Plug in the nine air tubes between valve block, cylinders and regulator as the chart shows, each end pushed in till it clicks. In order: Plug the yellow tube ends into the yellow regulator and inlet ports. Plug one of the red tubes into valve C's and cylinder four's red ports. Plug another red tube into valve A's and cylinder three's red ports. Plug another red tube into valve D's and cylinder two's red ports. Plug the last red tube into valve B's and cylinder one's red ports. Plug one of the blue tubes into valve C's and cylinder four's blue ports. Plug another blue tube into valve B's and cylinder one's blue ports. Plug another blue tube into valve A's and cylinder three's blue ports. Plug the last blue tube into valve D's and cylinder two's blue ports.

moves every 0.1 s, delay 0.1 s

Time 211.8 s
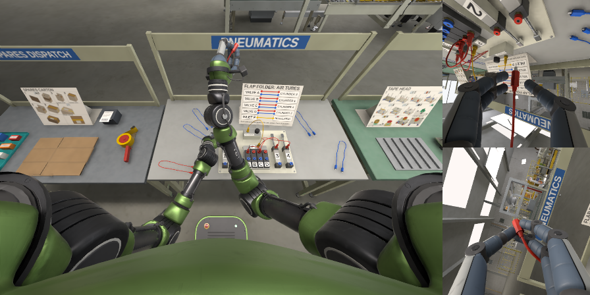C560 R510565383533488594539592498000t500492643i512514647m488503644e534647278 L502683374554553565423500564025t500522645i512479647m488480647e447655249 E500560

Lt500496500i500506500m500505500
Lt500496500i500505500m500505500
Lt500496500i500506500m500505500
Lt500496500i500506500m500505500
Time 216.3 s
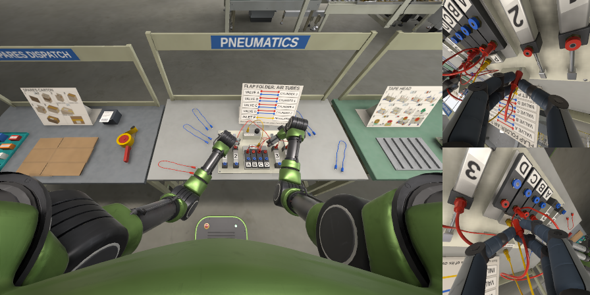C560 R576698372451587500433462436000t500492643i512514647m488503644e566649278 L524701379555575537422530555003t500511644i512490647m488492646e462649274 E500560

R499508496510501498500
R499503499 L499502499
R499501500502500500500 L500500500501500500500
hold
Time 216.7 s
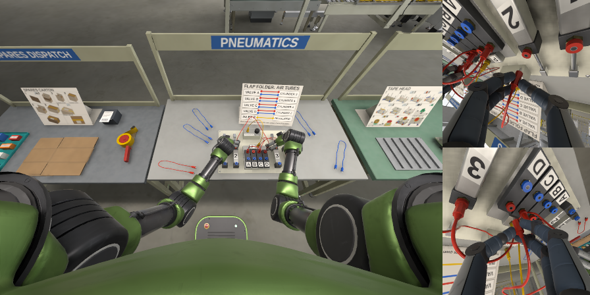C560 R576703371454588514432476431000t500492643i512514647m488503644e563652269 L524703378557569544423527558003t500511644i512490647m488492646e460651270 E500560

hold
hold
hold
hold
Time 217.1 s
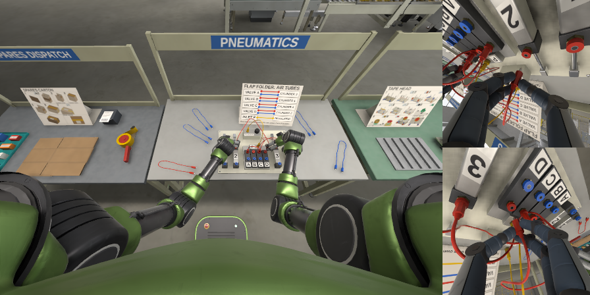C560 R576703371454588515432476431000t500492643i512514647m488503644e563652268 L524703378557569544423526559003t500511644i512490647m488492646e460651270 E500560

R499499499 L498500499
R498499499
hold
hold
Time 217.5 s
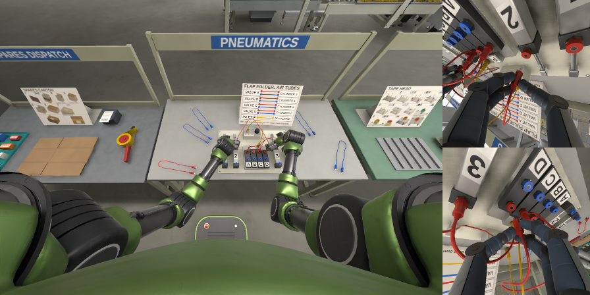C560 R576703371454588515432476431000t500492643i512514647m488503644e563652268 L524703378557569544423526559003t500511644i512490647m488492646e460651270 E500560

hold
R499506497499500500500 L498506499496500499500
R500513496499500499500 L497513500494500499500
R500516497 L497517500494500499500
